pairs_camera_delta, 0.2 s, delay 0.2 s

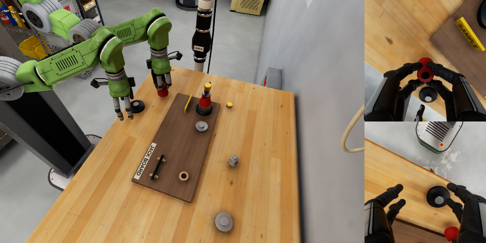R -219 -59 725, -2 61 79, -15 -78 60, 89, tips 18 -53 147, 18 53 147, -18 53 146, -18 -53 147. L -86 -150 778, -2 61 79, 40 73 -55, 7, tips 21 10 145, 18 -14 145, -18 -7 144, -18 8 144. Base. Camera 589, 2 -61 -79

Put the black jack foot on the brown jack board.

R: position x=+4 y=-5 z=+5 grip=+1 thumb thumb_x=+0 thumb_y=+0 thumb_z=+0 index index_x=+0 index_y=+0 index_z=+0 middle middle_x=+0 middle_y=+0 middle_z=+1 ring ring_x=+0 ring_y=+0 ring_z=+0 | L: position x=+9 y=-11 z=+4 grip=-7 thumb thumb_x=-3 thumb_y=-22 thumb_z=-13 index index_x=+0 index_y=+35 index_z=-21 middle middle_x=+0 middle_y=+29 middle_z=-20 ring ring_x=+0 ring_y=-30 ring_z=-20
